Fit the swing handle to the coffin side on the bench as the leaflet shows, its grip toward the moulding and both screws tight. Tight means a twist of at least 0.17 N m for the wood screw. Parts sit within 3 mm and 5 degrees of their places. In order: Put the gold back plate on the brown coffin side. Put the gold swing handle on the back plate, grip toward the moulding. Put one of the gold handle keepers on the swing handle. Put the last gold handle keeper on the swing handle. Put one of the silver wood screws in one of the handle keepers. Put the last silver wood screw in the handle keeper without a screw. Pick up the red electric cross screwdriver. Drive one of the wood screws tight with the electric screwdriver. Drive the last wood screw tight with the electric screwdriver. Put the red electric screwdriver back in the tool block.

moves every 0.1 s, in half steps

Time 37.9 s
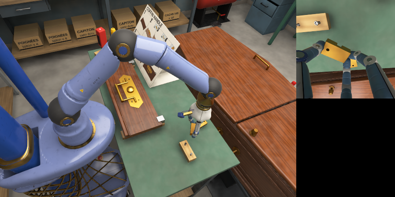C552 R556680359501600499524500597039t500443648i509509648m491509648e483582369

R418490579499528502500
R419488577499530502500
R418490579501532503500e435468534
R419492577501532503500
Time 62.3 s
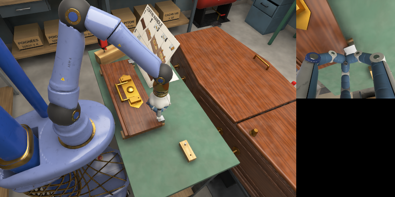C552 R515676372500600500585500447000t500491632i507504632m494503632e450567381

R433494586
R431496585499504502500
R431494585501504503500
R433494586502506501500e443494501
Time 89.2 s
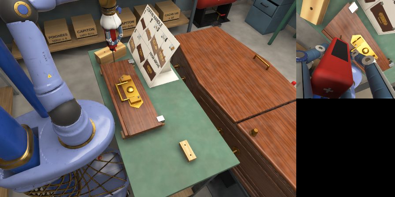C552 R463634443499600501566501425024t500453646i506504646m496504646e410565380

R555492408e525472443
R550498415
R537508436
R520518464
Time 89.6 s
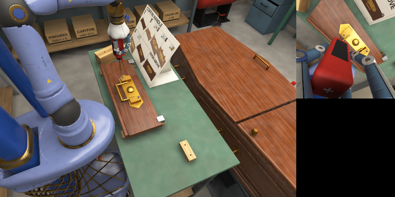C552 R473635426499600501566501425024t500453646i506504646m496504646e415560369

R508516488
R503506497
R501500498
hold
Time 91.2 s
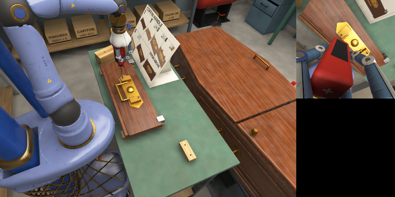C552 R474643424500600501566501425024t500453646i506504646m496505645e415561370

hold
hold
R498510499i468481470
Rm529480471
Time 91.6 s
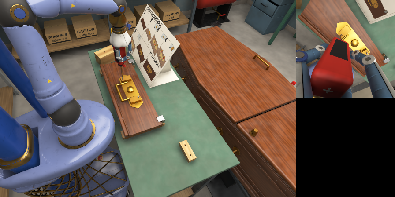C552 R473643424500600501566501425025t500453646i508504646m499505645e415560370

hold
Rm527480472
hold
R499512502
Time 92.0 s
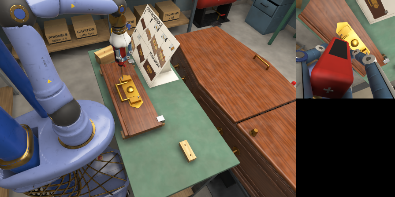C552 R473643424500600501567501426025t500453646i509504647m500505644e415560370

hold
Rt500531492
hold
R500512500
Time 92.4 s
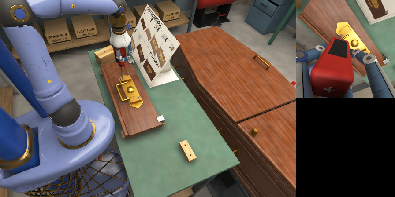C552 R473643424500600502567501426027t500453646i511503647m502505644e415560370

hold
hold
hold
R499510502
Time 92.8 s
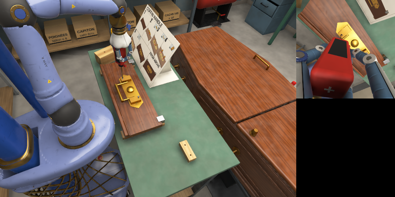C552 R473643424500600502567502426027t500453646i511503647m503505643e415560370

R499510502i462482468
hold
R499510502
hold
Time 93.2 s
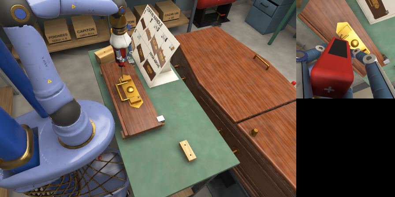C552 R473644424500600502567501426027t500453646i511503647m503505643e415560370

R499510502
hold
R498512499
hold
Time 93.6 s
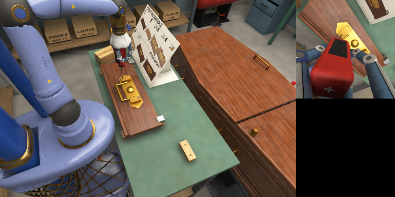C552 R473644424500600502567501426027t500453646i511503647m503506643e415560370

hold
hold
R501512503
hold
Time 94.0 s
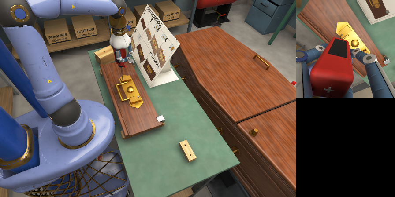C552 R473644424500600502567501426027t500453646i512503647m503505643e415560370

R499512502m523480474
hold
hold
hold
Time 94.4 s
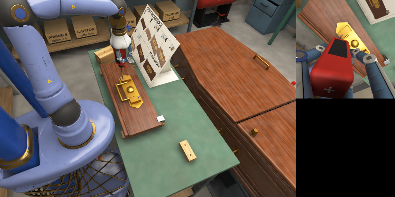C552 R473644424500600502567502426027t500453646i512503647m503506643e415560370

hold
R499512502
hold
hold
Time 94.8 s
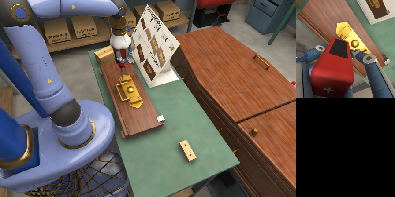C552 R473645424500600502567501426027t500453646i511504647m502505643e415561371

hold
R498510499
hold
R500510500
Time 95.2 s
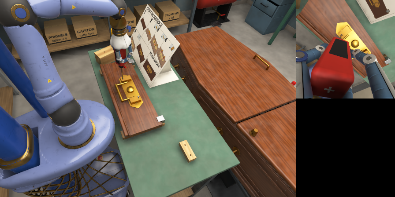C552 R473645424500600501566501425027t500453646i511504647m502505644e415561371

hold
hold
hold
R499510502
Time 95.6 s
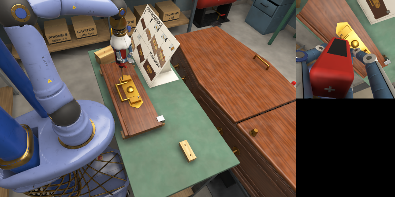C552 R474645424499600502567501426029t500453646i513503647m505506642e415561371

R499514502
hold
hold
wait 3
R498506499
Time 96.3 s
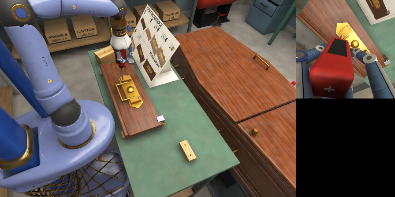C552 R474645424499600502567502426029t500453646i513503647m505506642e416561371

R498498499
R499496502498496499500
R501496503498486499500
R501496503498482499500
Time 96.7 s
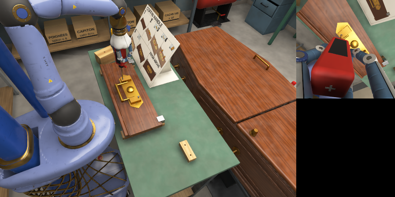C552 R474645424500600501571501430028t500453646i512503647m504506643e416561371

R501494503500482500500
R502490501500486500500
R503486499500490500500
R500482500
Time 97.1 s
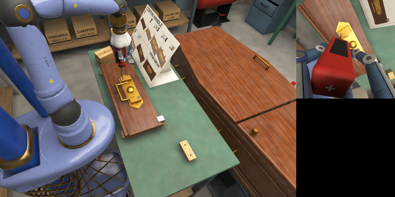C552 R474643425500600500578500438027t500453646i511503647m503505643e417560369

R500480500
R501484498
hold
R500498500
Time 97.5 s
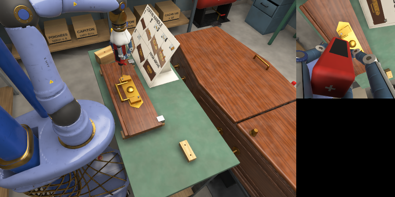C552 R474641425500600500579500438027t500453646i511503647m503505643e418560368

hold
R503498497
R516492476502502501500
R530484451502506501500
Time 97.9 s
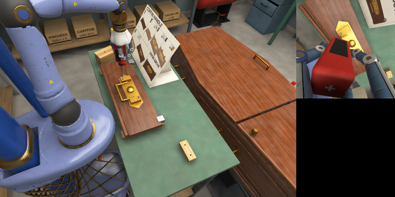C552 R475640423500600500578500438027t500453646i511503647m503505643e419559367

R547480427502512501500
R554478416503516499500
R558478411503516499500
R556478409501516498500
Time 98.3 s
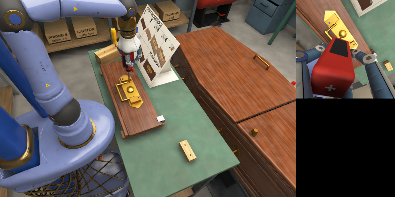C552 R486636407501600503572501431027t500453646i511503647m503505643e418558362

R555484413501514498500e504500495
R547490425501512498500e512498489
R530506451
R514516475498504499500
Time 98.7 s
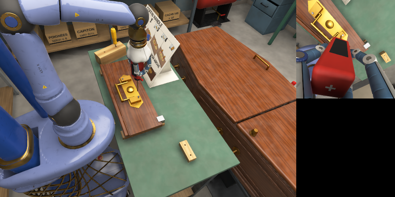C552 R496635392502600504566502425027t500453646i511503647m503505643e419558361

R504514495
hold
hold
hold
hold
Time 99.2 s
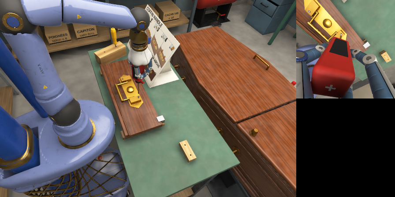C552 R496637391502600503565501424027t500453646i511503647m503505643e420558361

hold
R500500500
hold
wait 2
R499512497503500499500
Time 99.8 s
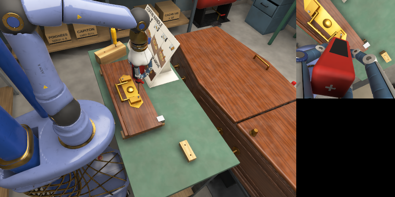C552 R496637391502600503565501424027t500453646i511503647m503505643e420558361

R499524497
R498524499501500498500
R500516500
R500510500
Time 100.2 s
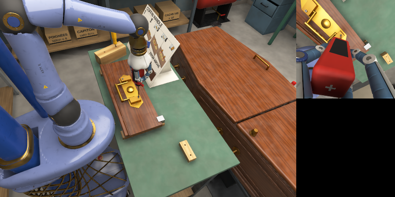C552 R496642391503600503565500424027t500453646i511503647m503505643e420558361

R500508500
R500510500
R499512502
R497514501
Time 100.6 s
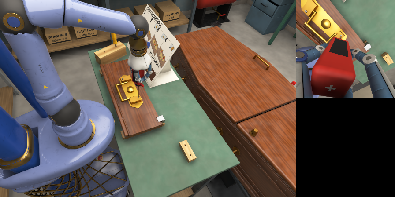C552 R496643391503600504565501424027t500453646i511503647m503505643e421558361

R498514499
hold
Ri462482468
Rm521480476
